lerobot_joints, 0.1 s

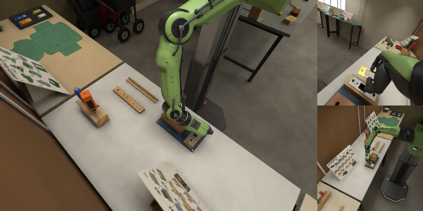R joints -57 63 73 41 63, 173 -477 111, 8 31 -95, 97 20 15, 14, tips 16 26 107, 17 66 108, 6 44 65, -11 43 57. Torso joints 938. Base. Camera 249 -841 806, -38 39 -84, 71 70 1
{"j1.pos": -57.2, "j2.pos": 63.5, "j3.pos": 73.0, "j4.pos": 41.4, "j5.pos": 63.0, "grip.pos": 15, "thumb_x.pos": 16.1, "thumb_y.pos": 25.8, "thumb_z.pos": 107.2, "index_x.pos": 17.3, "index_y.pos": 65.9, "index_z.pos": 108.3, "middle_x.pos": 6.0, "middle_y.pos": 44.4, "middle_z.pos": 64.6, "ring_x.pos": -10.7, "ring_y.pos": 43.0, "ring_z.pos": 57.0, "t1.pos": 937.8, "forward.pos": 0.0, "left.pos": 0.0, "turn_left.pos": 0.0}

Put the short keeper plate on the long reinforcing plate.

{"j1.pos": -57.4, "j2.pos": 62.7, "j3.pos": 76.2, "j4.pos": 33.6, "j5.pos": 62.6, "grip.pos": 0, "thumb_x.pos": 15.4, "thumb_y.pos": 28.0, "thumb_z.pos": 105.8, "index_x.pos": 17.5, "index_y.pos": 60.5, "index_z.pos": 105.9, "middle_x.pos": 6.0, "middle_y.pos": 44.5, "middle_z.pos": 64.6, "ring_x.pos": -10.2, "ring_y.pos": 42.5, "ring_z.pos": 57.4, "t1.pos": 937.8, "forward.pos": 0.0, "left.pos": 0.0, "turn_left.pos": 0.0}
